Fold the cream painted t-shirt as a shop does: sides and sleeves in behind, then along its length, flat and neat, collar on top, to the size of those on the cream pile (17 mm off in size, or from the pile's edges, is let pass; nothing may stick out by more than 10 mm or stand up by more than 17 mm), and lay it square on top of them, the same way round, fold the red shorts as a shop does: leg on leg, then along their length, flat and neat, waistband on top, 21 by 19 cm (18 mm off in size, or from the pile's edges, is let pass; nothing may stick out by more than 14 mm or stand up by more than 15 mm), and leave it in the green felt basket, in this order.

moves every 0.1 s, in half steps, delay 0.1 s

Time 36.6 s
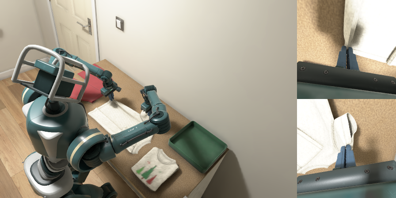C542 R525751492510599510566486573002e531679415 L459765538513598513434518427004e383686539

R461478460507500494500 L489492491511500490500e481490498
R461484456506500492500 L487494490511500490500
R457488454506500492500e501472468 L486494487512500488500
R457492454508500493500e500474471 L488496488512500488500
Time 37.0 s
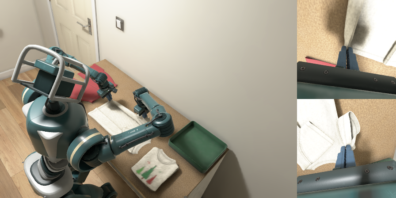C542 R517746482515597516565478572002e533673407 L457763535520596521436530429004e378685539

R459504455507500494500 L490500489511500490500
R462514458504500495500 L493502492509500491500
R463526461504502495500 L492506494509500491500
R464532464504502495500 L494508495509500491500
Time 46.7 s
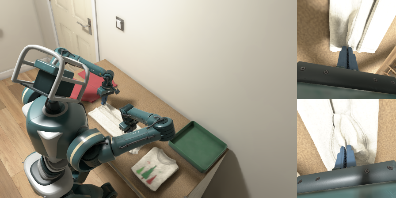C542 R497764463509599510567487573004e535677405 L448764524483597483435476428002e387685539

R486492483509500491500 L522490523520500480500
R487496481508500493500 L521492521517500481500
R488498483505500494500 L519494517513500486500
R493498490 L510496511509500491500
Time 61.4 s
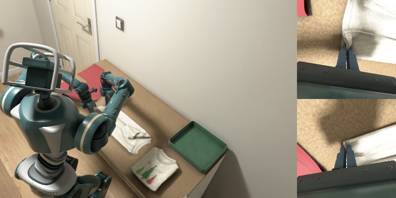C542 R454772529502598482572486432004e487688478 L432771505520598501572486432004e357688528

R505494498501500503500 L502494496501500503500
R507480494503500503500 L505482494503500503500
R508470493505500504500 L508472493505500504500e520470496
R508466493505500504500e524466485 L508466493506500505500e522468495
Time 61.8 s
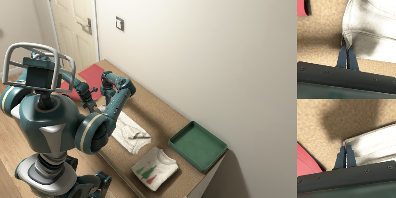C542 R455769528500599483573488432004e489686477 L433768505518598502572488432004e358687528

R508468493505500504500 L506468492504500506500
R507472494505500504500 L505474494503500503500
R503484497 L503486497
L501494498502500501500
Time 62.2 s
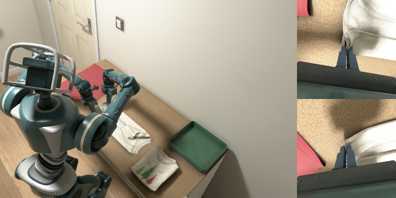C542 R457762527497599487573493432004e494680474 L434762503515599505573492432004e362681527

L500500500
hold
hold
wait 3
R505486494501500503500 L504484495501500503500
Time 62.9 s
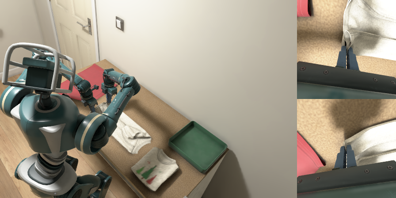C542 R457762526497599487573493432004e495680474 L434762503515599505573493432004e362681527

R509468489 L510468492
R515458487503500503500 L515460487503500503500
R517456486503500503500 L516456483503500503500
R521454483503500503500 L522456481503502503500
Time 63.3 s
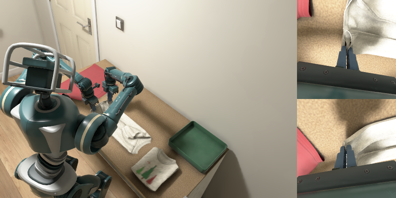C542 R459756524495599488573496432004e498676471 L437755501513599507573495432004e365677526

R523454478503500503500 L522454479505502504500
R525454474503500503500 L526454477505500504500
R528452473505500504500 L530452472505500504500
R533454471505500504500 L531454470505500504500e544462476
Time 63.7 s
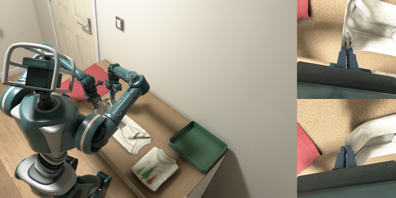C542 R464745519492599491573500432004e506669464 L442745496510599510573499431004e371671524

R536454468505500504500 L535454467505500504500
R538456465504500506500 L539456463505500504500
R540460461504500506500 L540462461505500504500
R542470462503500503500 L540470461505500504500
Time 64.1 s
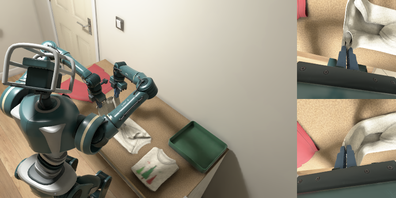C542 R473735512488599495573505432004e515664453 L450735489507599513573504431004e382664518

R542476462503500503500 L542476462505500504500
R539482463505500504500e534494445 L541482464505500504500
R539486463505500504500e532496444 L539486463505500504500
R538490465503500503500e528502447 L536490464503500503500
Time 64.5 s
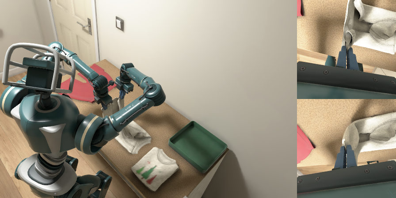C542 R481730504485599498573510432004e524662441 L459730481503599517572509432004e394660511

R535492467503500503500 L535492467503500503500
R531494470503500503500 L531494470503500503500
R529496474503500503500 L528496473503500503500
R518500484 L516500485
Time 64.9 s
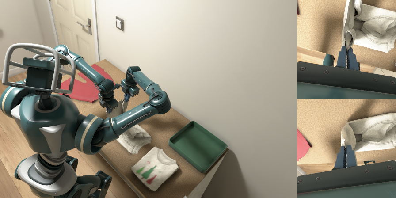C542 R489729497482598501572513432004e530663430 L467728474500598519572513432004e404660504

L506500496
R499500502
hold
hold
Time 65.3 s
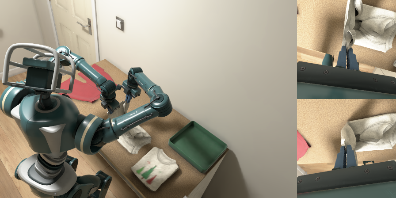C542 R490729496482598501572514432004e531664427 L468728472500598519572513432004e407660501

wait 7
R499500502 L499500502 B500499500
R497500503 L497500503 B499498500
R496500505 L496500505 B499498500
R496500505 L496500505 B499497500
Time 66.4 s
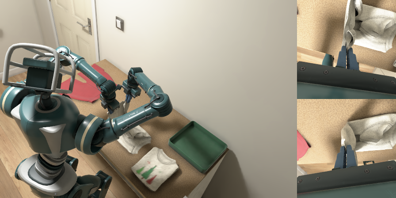C542 R490729496482598501572514432004e531664427 L468728473500598519572513432004e406660501

R493500506 L493500506 B498496500
R492500507 L492502507 B498495500
R491500509 L491500509502500501500 B498494500
R491500511 L491500511 B498493500
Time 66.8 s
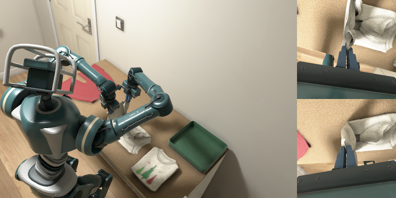C542 R490729496482598501572514432004e532664428 L468728472500598519572513432004e406660501

R491500511 L491500511 B497493500
R488498512502500501500 L488500512 B496492500
R485498513 L487500514 B496491500
R484500515 L487500514 B496490499
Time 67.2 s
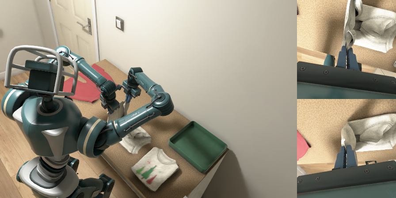C542 R490729496482598501572514432004e533664428 L468728473500598520572514432004e406660501

R485500518 L484500515 B496490499
R485500518 L484498517 B496489500
R483500519 L483498519 B496489500
R483500519 L483500519 B495488500
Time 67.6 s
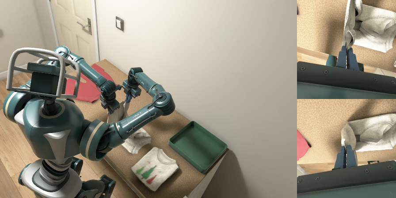C542 R490729496482598501572514432004e534663428 L468728472500598520572514432004e406659500

R480500520 L482500520 B495488500
R480500520 L480500520 B495487500
R480500520 L479500521 B495486500
R479500521 L479500523 B494486500
